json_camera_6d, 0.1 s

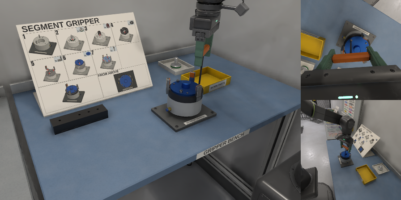R 156 -128 723, -1 86 51, -45 45 -77, 79. Base. Camera 459, 1 -86 -51
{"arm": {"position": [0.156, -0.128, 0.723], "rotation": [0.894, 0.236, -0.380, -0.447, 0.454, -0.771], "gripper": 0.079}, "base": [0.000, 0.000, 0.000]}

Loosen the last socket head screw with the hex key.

{"arm": {"position": [0.155, -0.125, 0.725], "rotation": [0.895, 0.236, -0.379, -0.446, 0.454, -0.771], "gripper": 0.070}, "base": [0.000, 0.000, 0.000]}
